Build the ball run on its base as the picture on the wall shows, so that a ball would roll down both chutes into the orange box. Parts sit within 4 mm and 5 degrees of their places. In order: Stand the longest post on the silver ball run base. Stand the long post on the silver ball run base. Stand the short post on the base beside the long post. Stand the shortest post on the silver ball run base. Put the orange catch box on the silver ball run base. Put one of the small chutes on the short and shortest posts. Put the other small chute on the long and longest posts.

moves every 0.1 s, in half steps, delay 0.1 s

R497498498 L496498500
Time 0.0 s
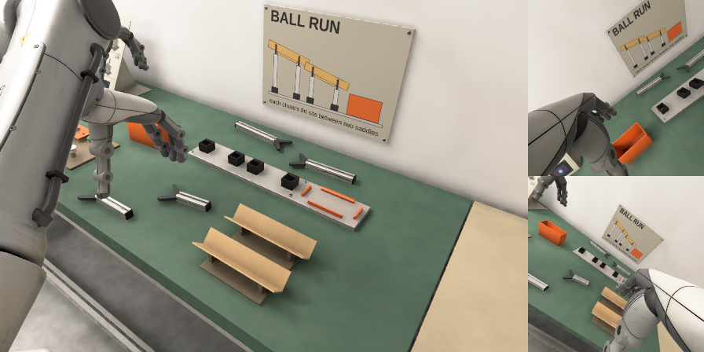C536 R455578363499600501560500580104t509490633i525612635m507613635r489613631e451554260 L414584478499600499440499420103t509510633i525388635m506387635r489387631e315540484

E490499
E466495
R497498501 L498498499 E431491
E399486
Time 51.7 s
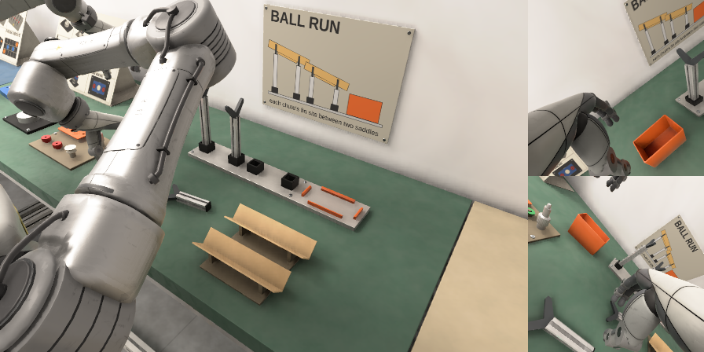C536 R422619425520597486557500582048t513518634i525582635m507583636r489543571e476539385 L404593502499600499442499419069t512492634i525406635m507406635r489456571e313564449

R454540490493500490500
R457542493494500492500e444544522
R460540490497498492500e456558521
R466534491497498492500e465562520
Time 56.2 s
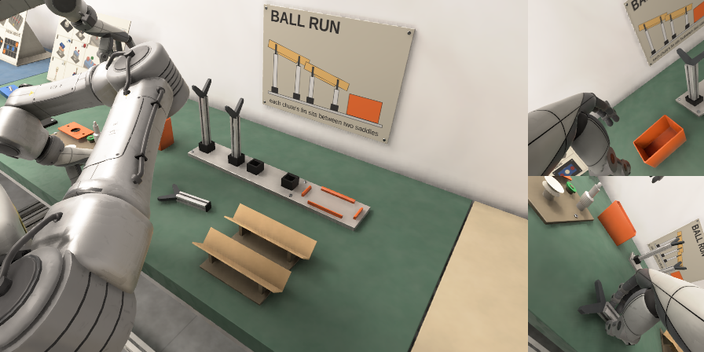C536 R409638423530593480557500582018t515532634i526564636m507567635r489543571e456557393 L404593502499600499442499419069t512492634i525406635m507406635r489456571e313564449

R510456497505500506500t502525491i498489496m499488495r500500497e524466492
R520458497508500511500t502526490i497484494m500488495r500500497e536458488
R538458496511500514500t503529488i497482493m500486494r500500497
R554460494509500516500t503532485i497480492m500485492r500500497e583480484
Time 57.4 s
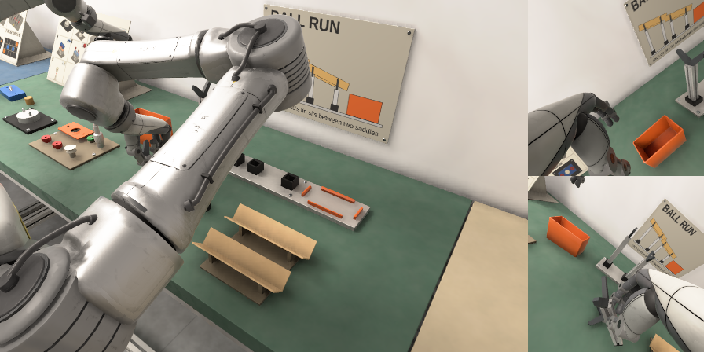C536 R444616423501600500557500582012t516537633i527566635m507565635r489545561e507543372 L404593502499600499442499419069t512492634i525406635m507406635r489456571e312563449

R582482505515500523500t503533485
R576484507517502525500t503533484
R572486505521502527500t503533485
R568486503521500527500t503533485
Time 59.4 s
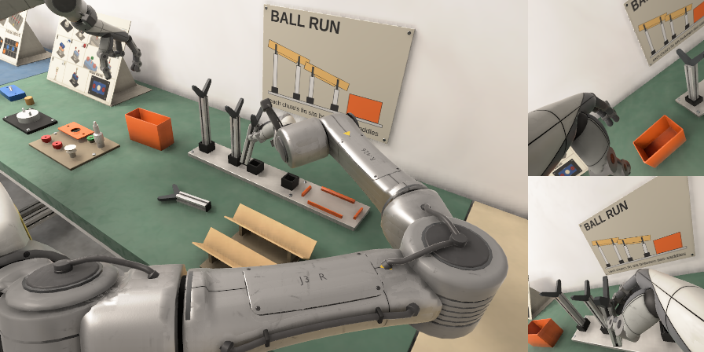C536 R499608443430550551559500581012t516537633i524567635m506564635r489547560e551582316 L404592502499600499442499419069t512492634i525406635m507406635r489456571e312563449

R504516545511502514500t501532485
R502514539511502512500t501532485
R501510524509502508500t501532485
Rt501532485
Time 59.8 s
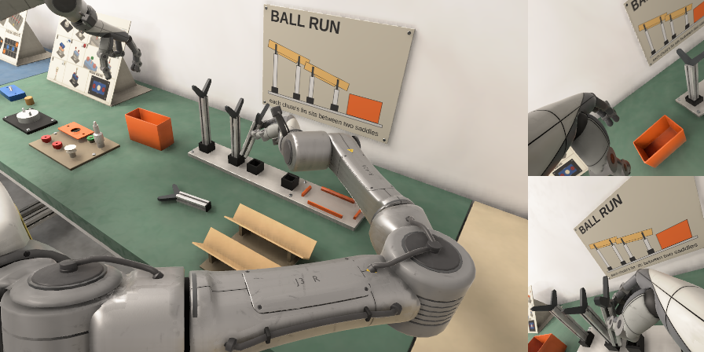C536 R500612453426539555559499581012t516537633i524567635m506564635r489547560e549592322 L404593502499600499442499419069t512492634i525406635m507406635r489456571e312563449

Rt501532485
Rt500532485
Rt500532485
Rt500532485
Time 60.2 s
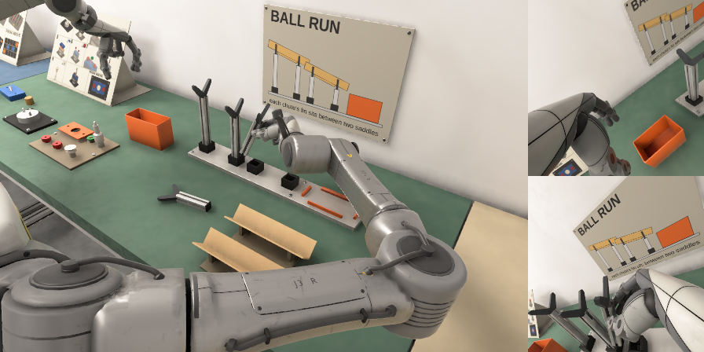C536 R500612454426537556560499580012t516537633i524567635m506564635r489547560e548594323 L404593502499600499442499419069t512492634i525406635m507406635r489456571e312563449

Rt500532485
Rt500532485
R496496495t500531486
Rt499531486
Rt499531486
Rt499531486
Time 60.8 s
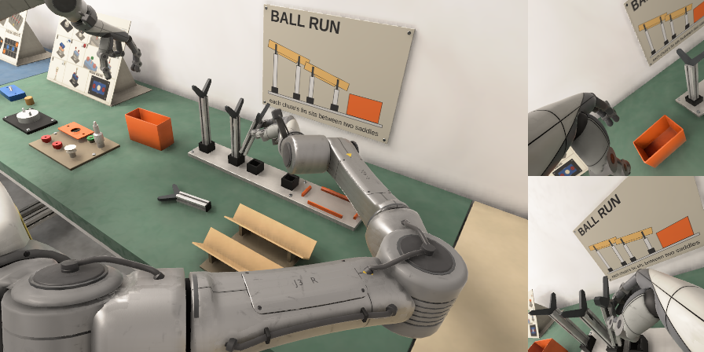C536 R500612454426537556560499580012t516537633i524567635m506564635r489547560e548593323 L404593502499600499442499419069t512492634i525406635m507406635r489456571e312563449

R498498497499500498500t499531486e501490504
R498498497496502495500t499531486
R496496495494506492500t499531486
R496494495493508488500t498531486e500456510
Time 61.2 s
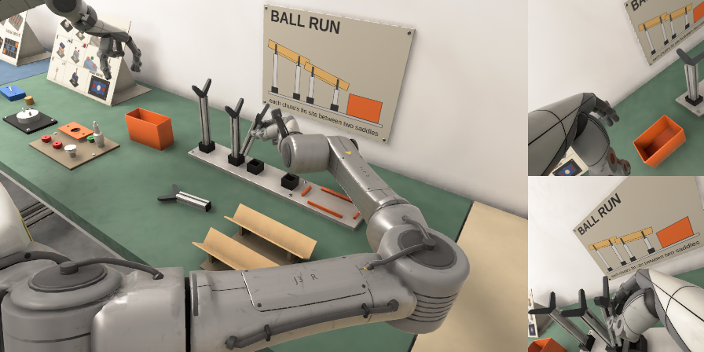C536 R500612454426538556560499580012t516537633i524567635m506564635r489547560e549590323 L404593502499600499442498419069t512492634i525406635m507406635r489456571e312564449

R498494494492510486500t498531486
R496494495491510484500t498531486
R498496497489512483500t498531486
R498492497491512482500t498531486
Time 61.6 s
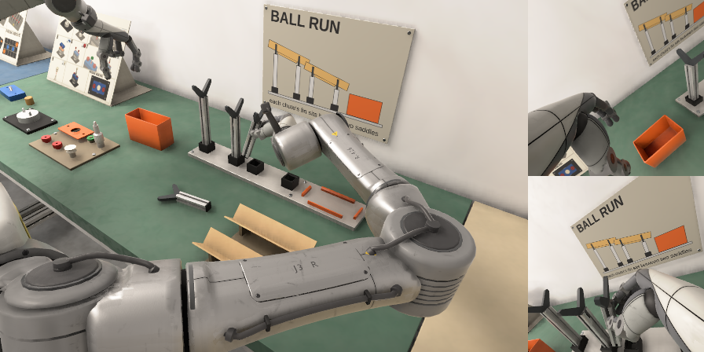C536 R500612454434548558565498576012t516537633i524567635m506564635r489547560e549585325 L404593502499600499442499419069t512492634i525406635m507406635r489456571e312563449

R496494495491512482500t498531486
R498494497491512482500t497531486e496476521
R498494497491510484500t497531486
R498496497491510484500t497531486
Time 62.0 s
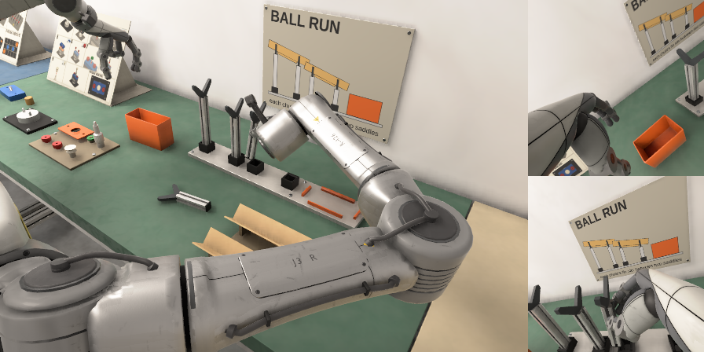C536 R500612454446559560571494570012t516537633i524567635m506564635r489547560e548581328 L404593502499600499442499419069t512492634i525406635m507406635r489456571e312563449

R496494495492510486500t497531486
R496494495493508488500t497531486
Rt496531486
R500496497498502497500t496531486
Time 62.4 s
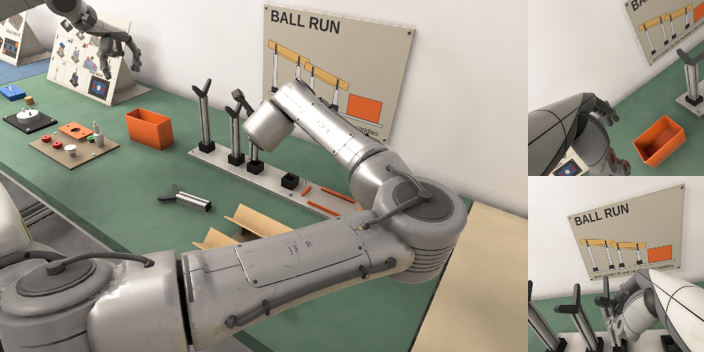C536 R500611453456567559575491566012t516537633i524567635m506564635r489547560e547577331 L404593502499600499442499419069t512492634i525406635m507406635r489456571e312564449

Rt496531486
R500498497t496531486
Rt496531486
Rt496531486
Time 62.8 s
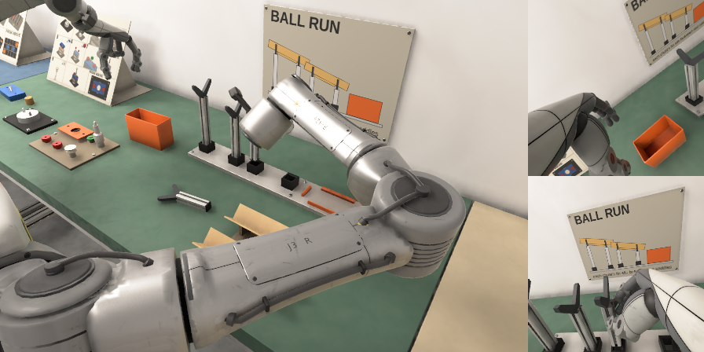C536 R500611453457569559575490565012t516537633i524567635m506564635r489547560e546577332 L404593502499600499442499419069t512492634i525406635m507406635r489456571e312564449

Rt495531486
R502498496t495531486
Rt495531486
R502502496t495531486
R500506497t495531486
R500510497t494531486
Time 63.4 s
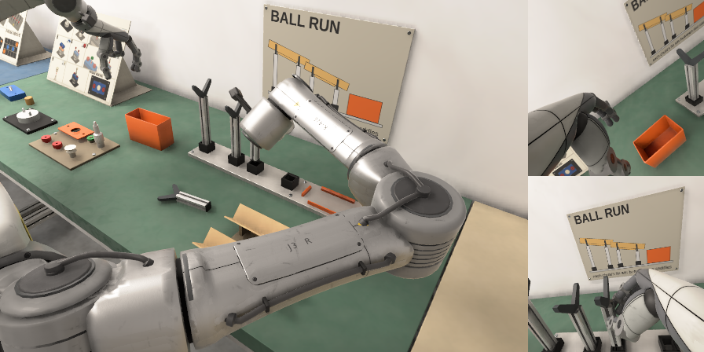C536 R500612453457569559575490565012t516537633i524567635m506564635r489547560e547577332 L404593502499600499442499419069t512492634i525406635m507406635r489456571e312564449

R500512497t494531486
R499514496t494530486
R499518496t494530486
R500514497t494531486
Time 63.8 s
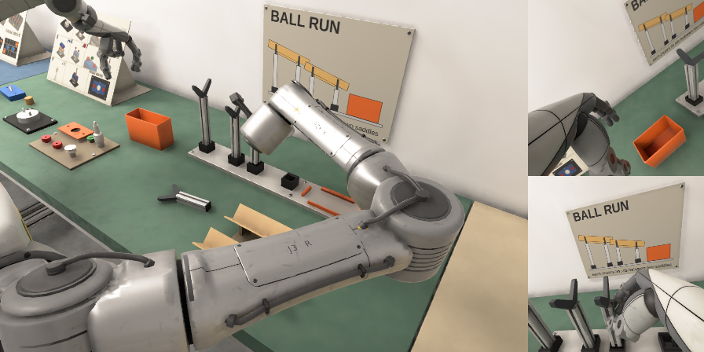C536 R500614453457569559575491565012t516537633i524566635m506564635r489547560e547579331 L404593502499600499442499419069t512492634i525406635m507406635r489456571e312564449

R500508497t494531486i499479491
Rt493531486
Rt493531486
Rt493531485i496482492
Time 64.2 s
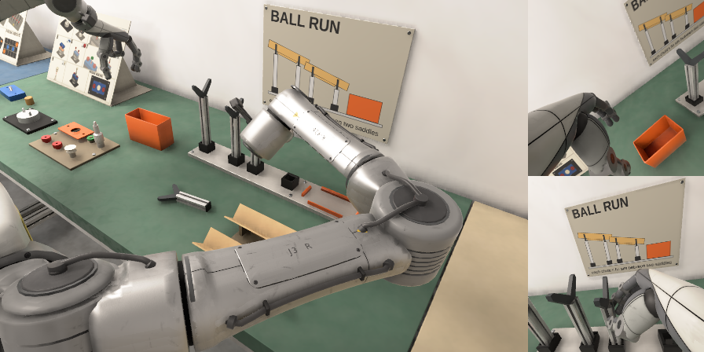C536 R500617453457569559575491565012t516536633i527565635m507564635r489547560e547580332 L404593502499600499442499419069t512492634i525406635m507406635r489456571e312564449

Rt493531485
Rt493532485
R503496498t493531486i497481492
Rt493531486
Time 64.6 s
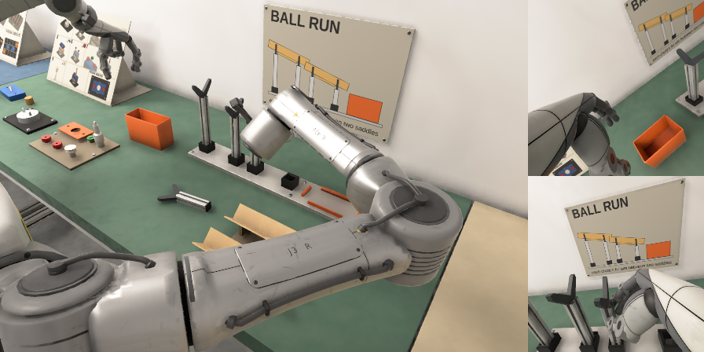C536 R500617453457569559575491565012t516536633i526565635m507564634r489547560e547580332 L404593502499600499442499419069t512492634i525406635m507406635r489456571e312564449

Rt493531486
Rt494532486i496482493
Rt494532486i495483493
R500498497t494532486
R499502498499504498500t494531486i496482492
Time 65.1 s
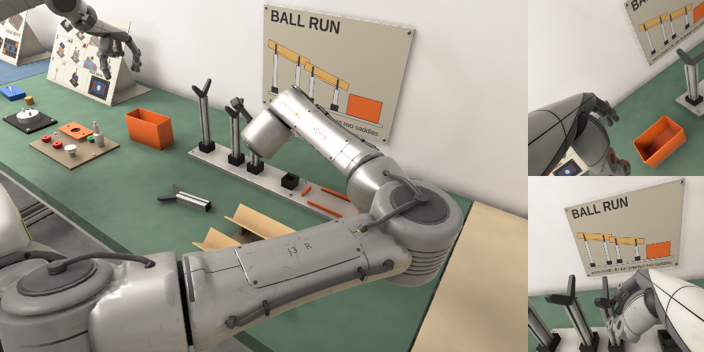C536 R500617453457569559575491565012t516536633i527565635m507564634r489547560e547580331 L404593502499600499442499419069t512492634i525406635m507406635r489456571e312564449

R499506498498508497500t494531486i497481492
R497508500499506498500t494531486
R499508498t494531486
R500508497t494531486
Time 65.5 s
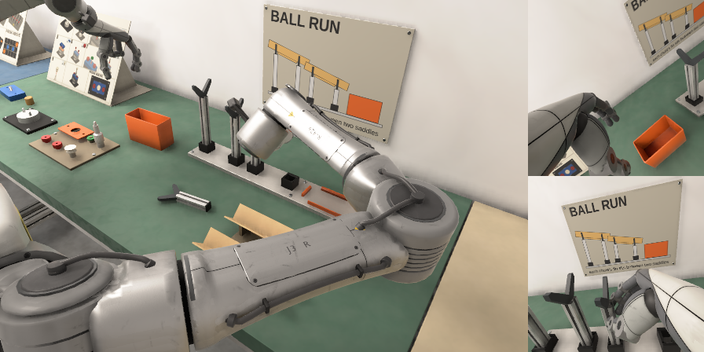C536 R500618453460570560577491563012t516536633i527565635m507564634r489547560e546581333 L404593502499600499442499419069t512492634i525406635m507406635r489456571e312564449

R502508496t494531486
R500508497t494531486
R500508497t494531486
R500508497t494531486
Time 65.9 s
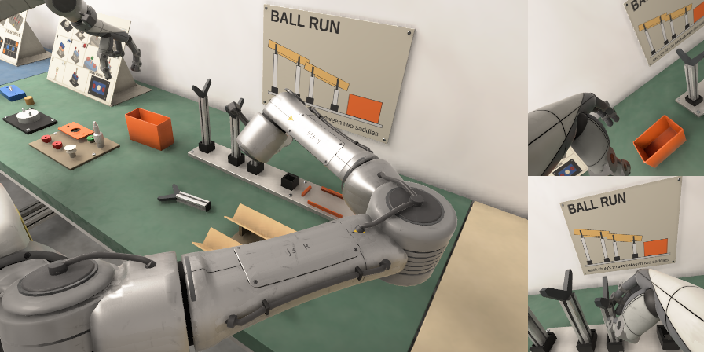C536 R500620453460570560577491563012t516536633i527565635m507564634r489547560e546582333 L404593502499600499442499419069t512492634i525406635m507406635r489456571e312564449

R500508497t494531486
Rt494531486
Rt494531486
Rt494531486
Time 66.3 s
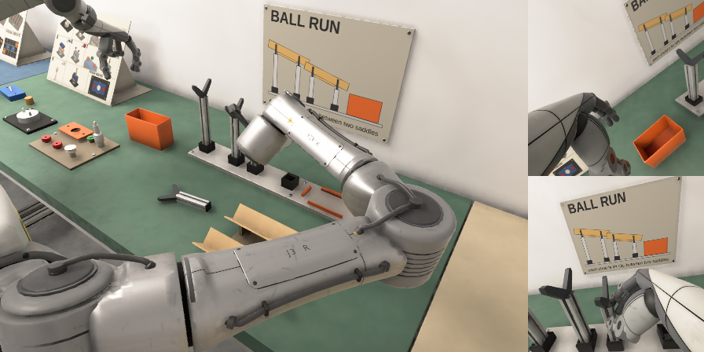C536 R500620453460569560577490563012t516536633i527565635m507564634r489547560e546583333 L404593502499600499442499419069t512492634i525406635m507406635r489456571e312564449

Rt494531486
Rt497523492i496486495m499488494
R499504498t498508497i499495498m500496498
R499502498t500499500i501500500m500501500
Ri501500500 L500498497
Ri500501500m500501500
R500498497t500500499m500502500
R504496495t500498499i499503499m500504500
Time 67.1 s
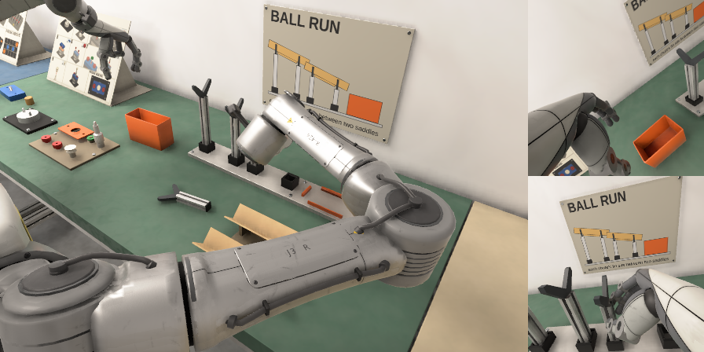C536 R500621453460570560577491563016t516534633i528567635m507564634r489547560e546583333 L404593502499600499442499419069t512492634i525406635m507406635r489456571e312564449

R517486487t499493500i499507499m500508500r500499503
R533476475t498489501i499510500m500511501r500499506
R546468465t498488502i499511501m500512501r500499506
R546466462t498490501i499509501m500511501r500499506
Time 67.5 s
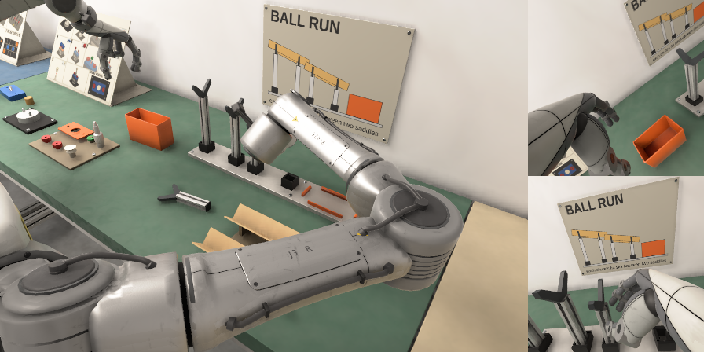C536 R504619451460570560577491563030t515528633i527574635m507573635r489546563e547581330 L404593502499600499442499419069t512492634i525406635m507406635r489456571e312564449

R538462464496500498500r500498505
R524462462494498495500
R498462444490494490500r500499502
R475466424486492485500
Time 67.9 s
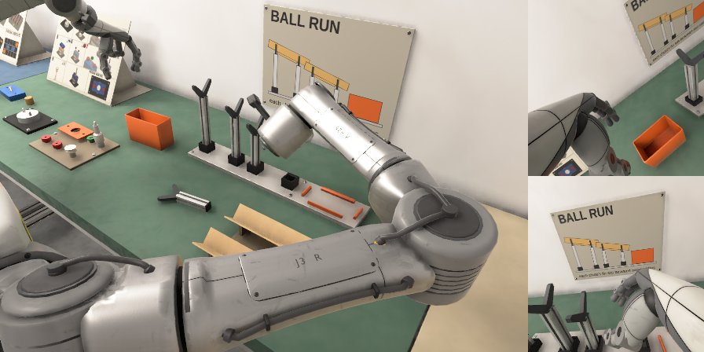C536 R511612444461572558577491563049t513518634i526583636m507583635r489544570e550574320 L404593502499600499442499419069t512492634i525406635m507406635r489456571e312564449

R458472419484492482500
R451482426480492480500
R452492441479490479500e492454506
R454496452479490479500
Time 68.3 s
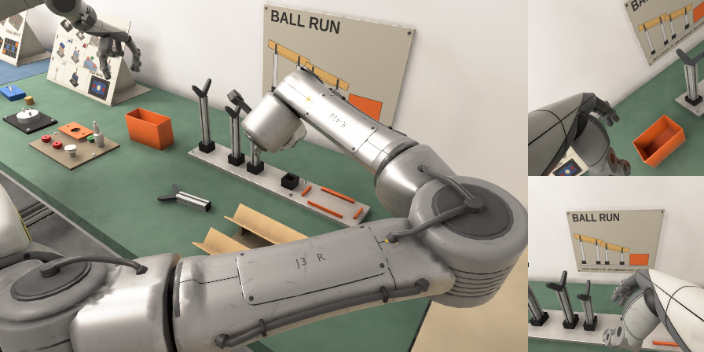C536 R505607428468581548573489568049t513518634i526583636m507583635r489543571e550565314 L404592502499600499442499419069t512492634i525406635m507406635r489456571e312564449

R454496462480490480500
R453498468480490480500
R456498476481492482500
R460500480484492482500
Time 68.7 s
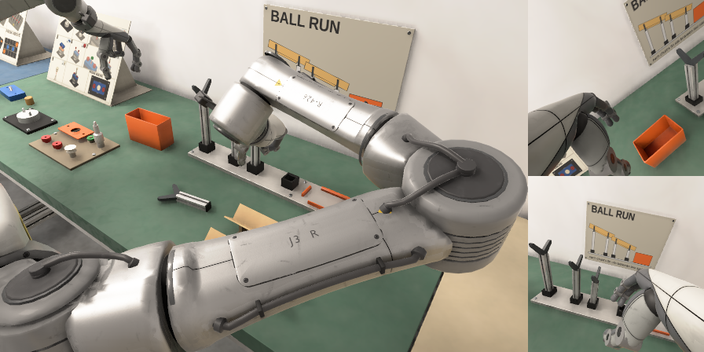C536 R496607420478591534566488574049t513518634i526583636m507583635r489543571e548557318 L404593502499600499442499419069t512492634i525406635m507406635r489456571e312563449

R462502486485494484500
R467504490487494487500
R481500495492496493500
hold
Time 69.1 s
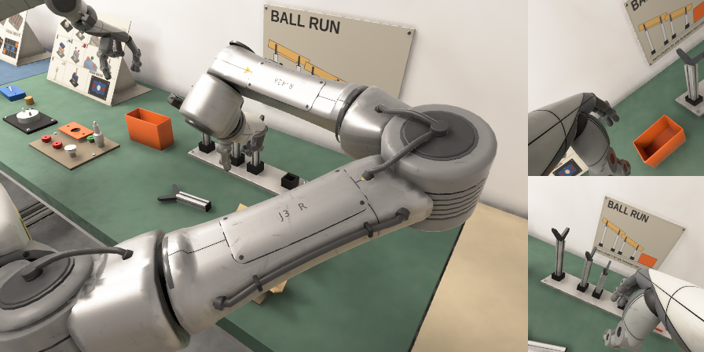C536 R488607417487596524561489578049t513518634i526583636m507583635r489543571e544552327 L404593502499600499442499419069t512492634i525406635m507406635r489456571e312563449

R500498497
hold
hold
hold
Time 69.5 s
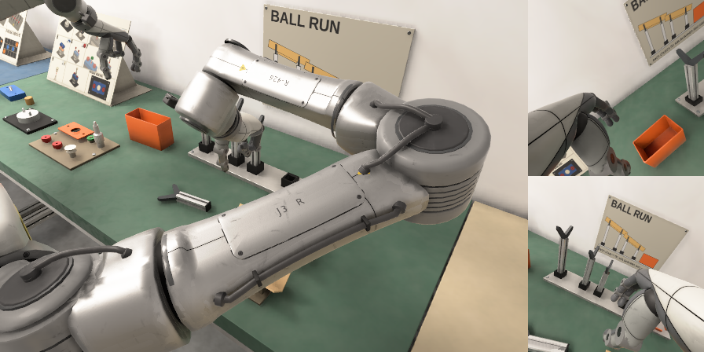C536 R487607416488597522561490579049t513518634i526583636m507583635r489543571e544552328 L404593502499600499442499419069t512492634i525406635m507406635r489456571e312563449

R498500497
hold
hold
hold
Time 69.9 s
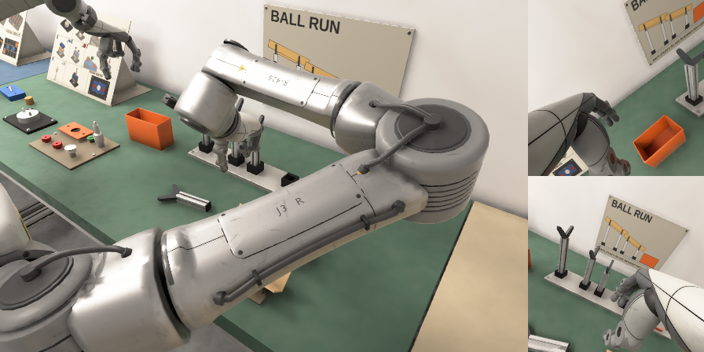C536 R487608417488597522561490579049t513518634i526583636m507583635r489543571e544552329 L404593502499600499442499419069t512492634i525406635m507406635r489456571e312563449

R484502502496498495500
R468504507492496489500
R456508511487496487500
R450512513486494485500
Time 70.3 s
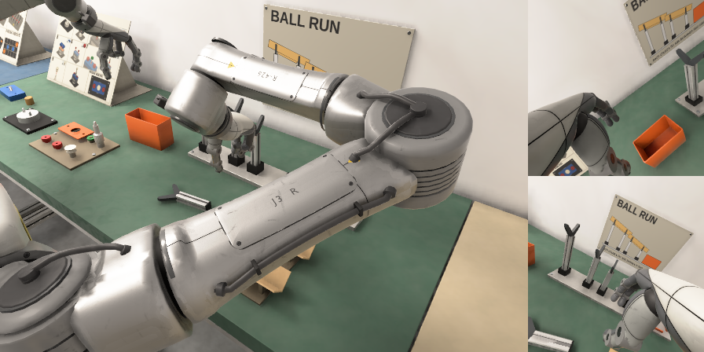C536 R483608418492598518559490580049t513518634i526583636m507583635r489543571e541551334 L404593502499600499442499419069t512492634i525406635m507406635r489456571e312563449

R450516513484494482500
R450520513484492479500
R448526514483492478500
R448532514481492479500
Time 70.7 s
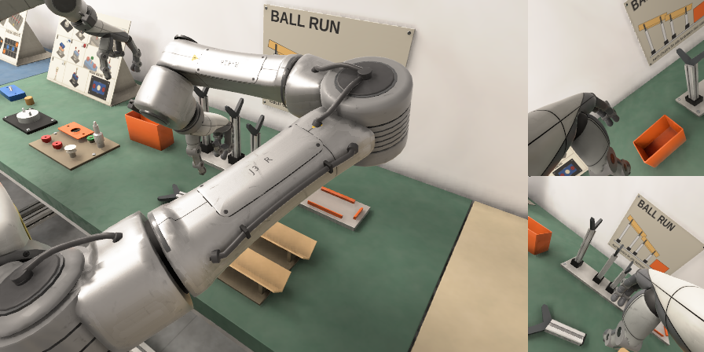C536 R473613421504600507554492584049t513518634i526583636m507583635r489543571e532548350 L404593502499600499442499419069t512492634i525406635m507406635r489456571e312563449

R450536513481492479500
R456540511480492477500
R459540509481492479500
R462542509483492481500
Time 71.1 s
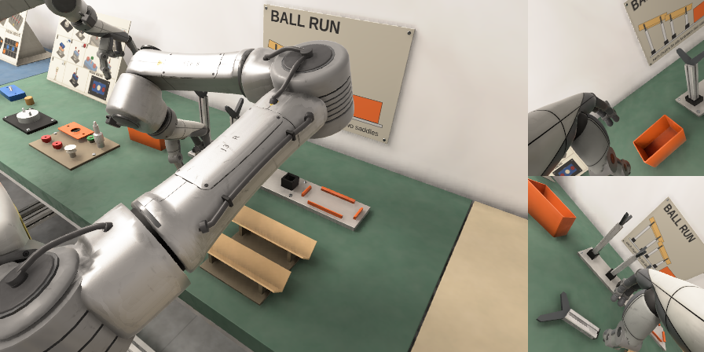C536 R464621423520598493548497588049t513518634i526583636m507583635r489543571e518548366 L404593502499600499442499419069t512492634i525406635m507406635r489456571e312563449

R469544506489494486500
R476546505495496494500
R481546505498498497500
R484546502
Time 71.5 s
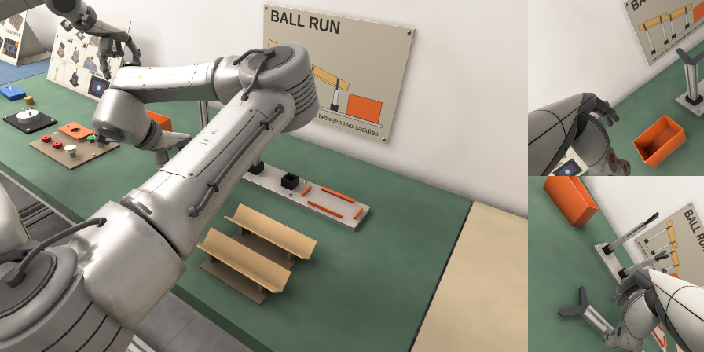C536 R458630425528595486545500589049t513518634i526583636m507583635r489543571e508552375 L404593502499600499442499419069t512492634i525406635m507406635r489456571e312563449

R486542501499498498500
R490536500499498498500
R494522499
hold
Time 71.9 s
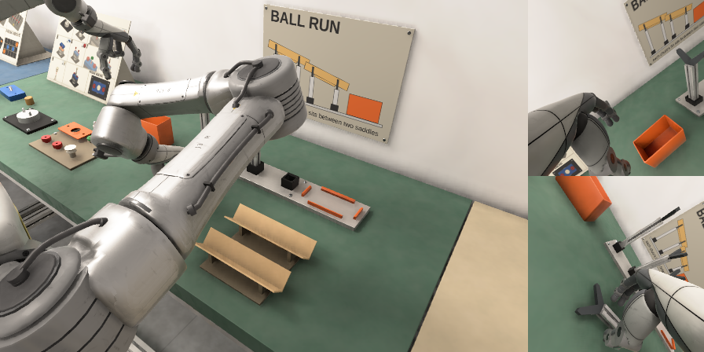C536 R455639426530594485544500590049t513518634i526583636m507583635r489543571e504557380 L404593502499600499442499419069t512492634i525406635m507406635r489456571e312563449

hold
hold
hold
R500502497
R500508497
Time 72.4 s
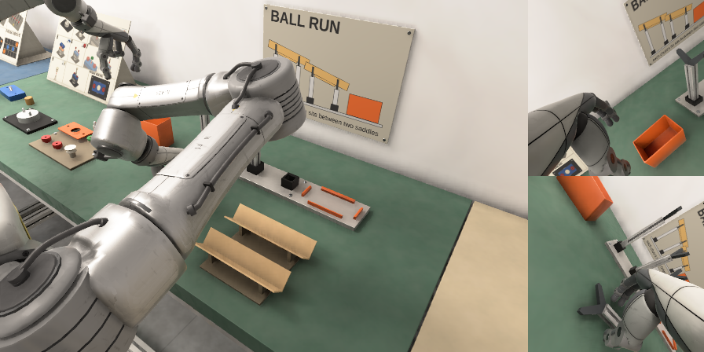C536 R455639426530594485544500590049t513518634i526583636m507583635r489543571e504558380 L404593502499600499442499419069t512492634i525406635m507406635r489456571e312563449

R502512496
R502510496
R500506497
hold
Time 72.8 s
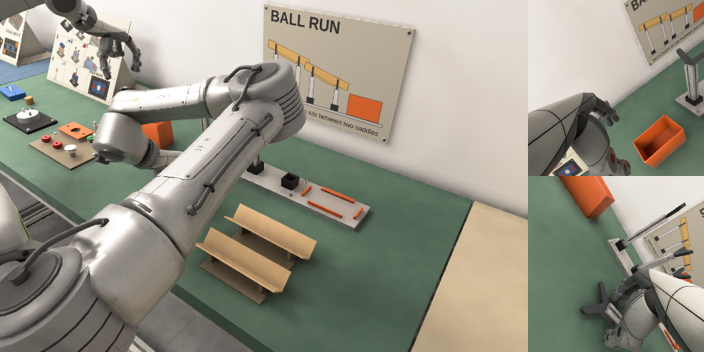C536 R455641426530594485544500590049t513518634i526583635m507583635r489543571e504559380 L404593502499600499442499419069t512492634i525406635m507406635r489456571e312563449

R500502497i500501500
R500502497499500498500
hold
hold
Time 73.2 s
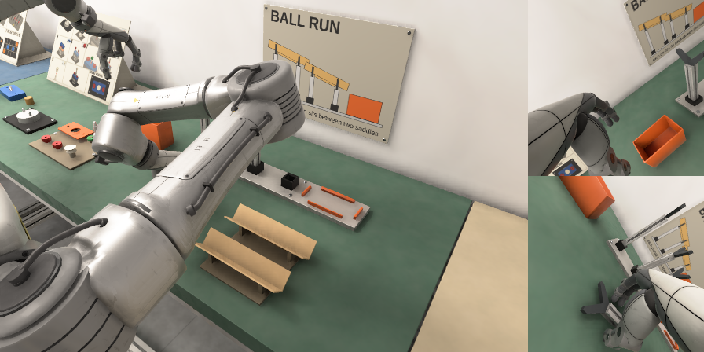C536 R455641426530594486544500590049t513518634i525583635m507583635r489543571e503559380 L404593502499600499442499419069t512492634i525406635m507406635r489456571e312563449

Rt500502500i501499500m500498500
R503504498t501505500i500496500m500495500
Rm500495500
R500504497t501504500i500496500m500495500
Rt501503500i500496500m500495500
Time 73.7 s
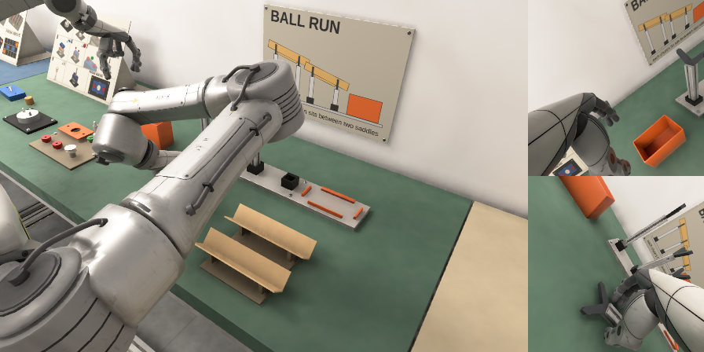C536 R456641426531594486544499590043t514522634i525582635m507579635r489543571e503559380 L404593502499600499442499419069t512492634i525406635m507406635r489456571e312563449

Rt500503500m500495500
Rt500503500i501496500m500495500
Rt500503500m500495500
Rt500503500i500495500m500495500
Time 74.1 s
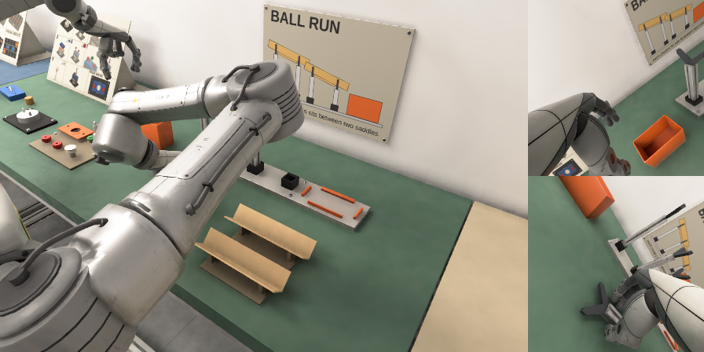C536 R456641426531594486544499590036t514525634i525581635m507573635r489543571e503559380 L404593502499600499442499419069t512492634i525406635m507406635r489456571e312563449

Rt500503500i500495500m500494500
Rt500503500m500494500
Rt500503501i500495500m500494500
Rt500503501i500495500m500494500
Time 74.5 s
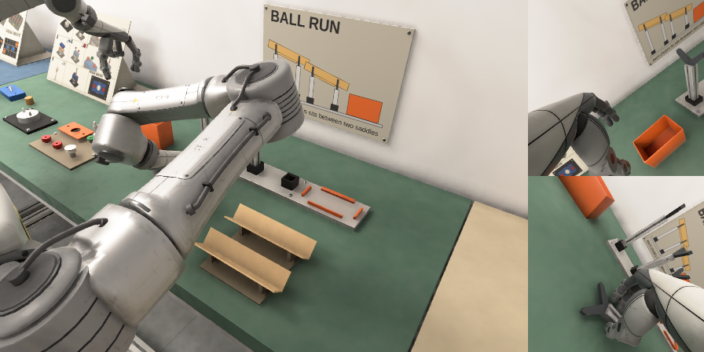C536 R456641426531594486544499590029t515528634i525580636m507566636r489543571e503559381 L404593502499600499442499419069t512492634i525406635m507406635r489456571e312563449

Rt501504500i500494500m500497500
Rt500500499m500500499
Ri501493499
R501502494i501493499
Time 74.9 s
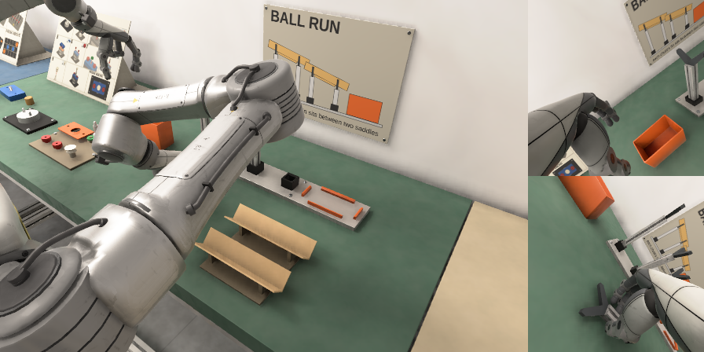C536 R456641426531594486544499590025t515530635i525579636m507564636r489543571e503559380 L404593502499600499442499419069t512492634i525406635m507406635r489456571e312563449

R501484494
R502462496500500503500i500495500
R505446496502502506500i500496500
R510442493507502512500i500496500
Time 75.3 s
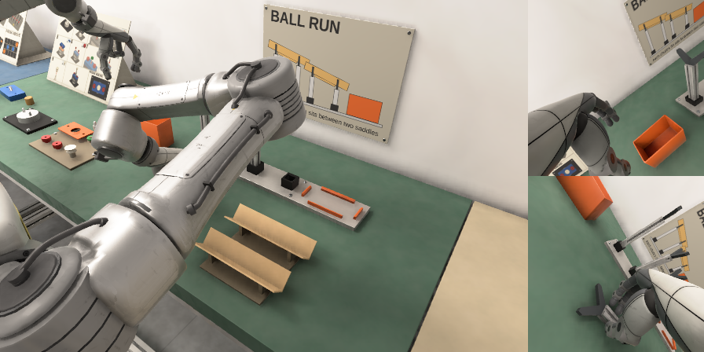C536 R456638426530594486544500590023t515529634i526572635m507564635r489543571e504557379 L404593502499600499442499419069t512492634i525406635m507406635r489456571e312563449

R517442492511502517500t500499500i500495500
R527446492511502522500i500496500
R537456492513502523500i500496500
R543464490514502522500i500495500
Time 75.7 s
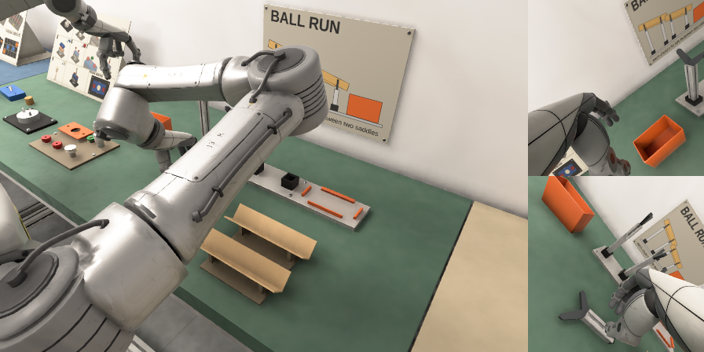C536 R458627425519598492545499589020t515529634i526566635m507564635r489543571e513552372 L404593502499600499442499419069t512492634i525406635m507406635r489456571e312563449

R542474488512502519500
R536482488509502516500i500495500
R522490493504502509500i500495500
Ri500495500
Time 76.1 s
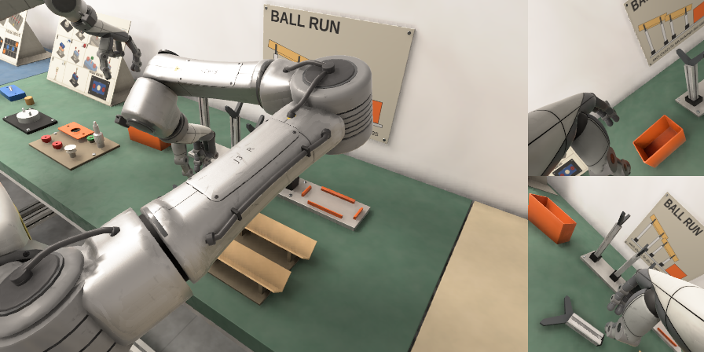C536 R466621424505600500547497588018t515528634i526561635m507564635r489543571e525552360 L404593502499600499442499419069t512492634i525406635m507406635r489456571e312563449

Rt500502500i499499500
R498500497500500500500t502517496i498494497m499492497r500500499
Rt500502500i500498500m500498500r500500501
R500498497t500502501m500497501
